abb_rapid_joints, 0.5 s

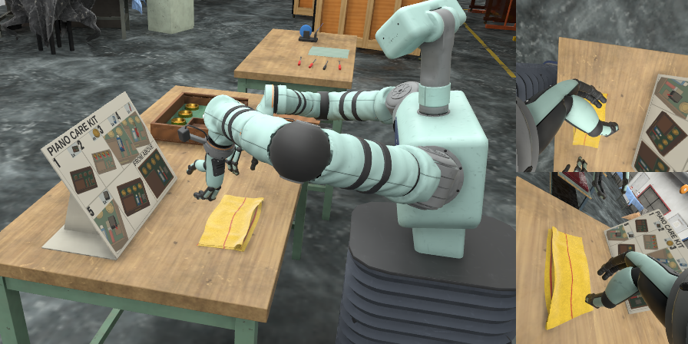R joints 64 49 -43 116 90 -90 52, 486 -75 122, 0 0 -100, 70 72 0, 40, tips 13 13 104, 18 65 105, 4 66 105. L joints 112 69 -94 108 -100 73 8, 548 158 189, 69 -45 -57, 48 -31 82, 40, tips 13 -13 104, 18 -66 105, 3 -66 105. Torso joints 225. Base. Camera 224 1110 725, 17 -88 -45, -98 -21 4
T_ROB_R: MoveAbsJ [64.4,49.3,-42.5,116.1,89.7,-90.3,52.0], vmax, fine, tool0;
T_ROB_R: g_MoveTo 39.7;
T_ROB_R: Set_thumb [12.7,13.2,104.4];
T_ROB_R: Set_index [17.6,65.4,105.1];
T_ROB_R: Set_middle [3.6,65.7,105.4];
T_ROB_L: MoveAbsJ [111.6,69.2,-94.4,108.0,-100.5,73.4,7.6], vmax, fine, tool0;
T_ROB_L: g_MoveTo 40.4;
T_ROB_L: Set_thumb [12.5,-12.8,104.1];
T_ROB_L: Set_index [17.8,-65.8,105.3];
T_ROB_L: Set_middle [3.3,-66.0,105.4];
Set_torso [224.7];
Set_base [0.0,0.0,0.0];

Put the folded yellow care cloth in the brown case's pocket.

T_ROB_R: MoveAbsJ [64.7,49.5,-42.4,116.3,90.1,-90.6,52.3], vmax, fine, tool0;
T_ROB_R: g_MoveTo 40.3;
T_ROB_R: Set_thumb [12.8,12.4,104.9];
T_ROB_R: Set_index [17.6,65.4,105.0];
T_ROB_R: Set_middle [3.6,65.8,105.4];
T_ROB_L: MoveAbsJ [101.0,59.8,-86.7,96.0,-88.0,67.9,64.7], vmax, fine, tool0;
T_ROB_L: Set_thumb [12.5,-12.5,104.6];
T_ROB_L: Set_index [18.2,-65.8,105.6];
Set_torso [222.7];
Set_base [0.0,0.1,0.0];
